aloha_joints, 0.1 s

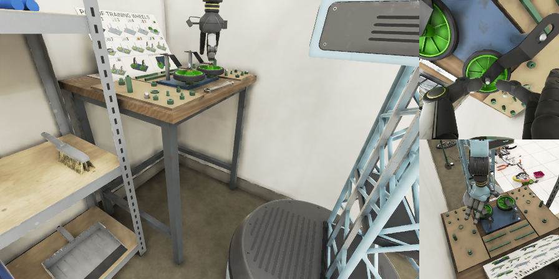R joints 19 35 -6 116 5 27 27, 599 -253 892, 3 -4 -100, 56 -83 5, 24, tips 0 -25 158, 30 123 158, 0 23 160, -30 122 160. Torso joints 524. Base. Camera 149 586 1012, 40 -78 -49, -88 -48 3
[0.336, 0.610, -0.112, 2.022, 0.084, 0.472, 0.480, 0.16, 0.000, -0.025, 0.158, 0.030, 0.123, 0.158, 0.000, 0.023, 0.160, -0.030, 0.122, 0.160, 0.524, 0.000, 0.000, 0.000]

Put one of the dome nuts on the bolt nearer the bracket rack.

[0.332, 0.588, -0.116, 2.020, 0.082, 0.496, 0.482, 0.16, 0.000, -0.025, 0.158, 0.030, 0.125, 0.156, 0.000, 0.023, 0.160, -0.030, 0.124, 0.157, 0.524, 0.000, 0.000, 0.000]
